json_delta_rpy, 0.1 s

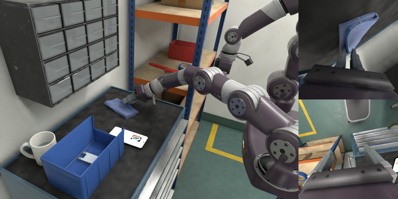R 291 -201 178, 0 0 -100, 0 100 0, 94. L 703 -53 32, 77 30 -57, 22 71 67, 17. Camera 257 717 604, 33 -78 -53, -91 -42 6

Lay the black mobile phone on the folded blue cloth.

{"left": {"position": {"x": -4.2, "y": -1.7, "z": 4.4}}}
